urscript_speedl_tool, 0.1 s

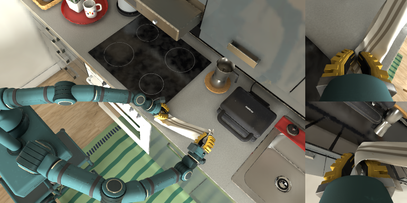R 299 1171 408, 62 -29 73, -48 60 64, 4. L 112 1306 584, 76 64 -13, -17 0 -99, 8. Camera 2226, 3 89 45, 100 -3 0

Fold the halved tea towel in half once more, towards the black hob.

speedl(in_tool([0.000, 0.000, 0.000, 0.00, 0.00, 0.00]), a=5) # right
rq_move(238) # right
speedl(in_tool([0.000, 0.000, 0.000, 0.00, 0.00, 0.00]), a=5) # left
rq_move(232) # left
